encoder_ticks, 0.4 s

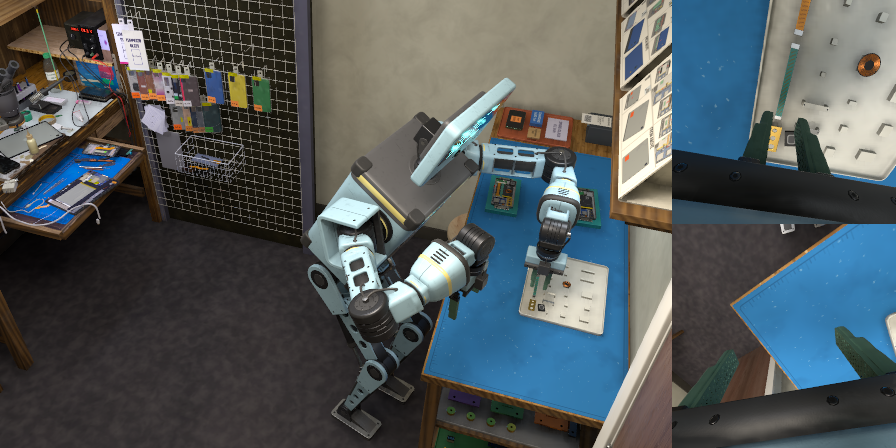R joints 130 51 -77 124 -70 104 -104, 389 -212 1057, 0 0 -100, 0 100 0, 110. L joints 120 33 -93 107 90 -87 1, 478 120 908, 1 0 -100, 96 30 1, 26. Torso joints 392. Base. Camera 850 -1358 2329, -47 60 -65, 79 61 0
3532,2629,1174,3459,1249,3233,868,110,3408,2421,989,3262,3076,1054,2060,26,392,0,0,2048

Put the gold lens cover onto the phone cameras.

3532,2628,1175,3459,1249,3233,869,110,3387,2324,975,3185,3056,1075,2080,26,392,0,0,2048
